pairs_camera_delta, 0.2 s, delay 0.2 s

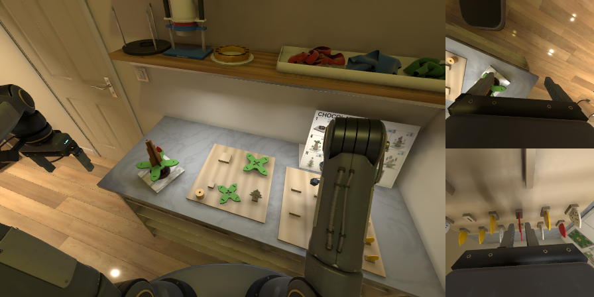R 517 227 718, 54 71 44, 34 -67 66, 22. L -473 58 534, 0 70 71, -100 2 -2, 110. Base. Camera 1585, 0 -70 -71

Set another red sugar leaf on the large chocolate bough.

R: position x=+1 y=+6 z=+6 rotation rx=+0.0 ry=-0.1 rz=+0.0 | L: position x=+0 y=+0 z=+0 | base forward=+0 left=+0 turn_left=+0.0
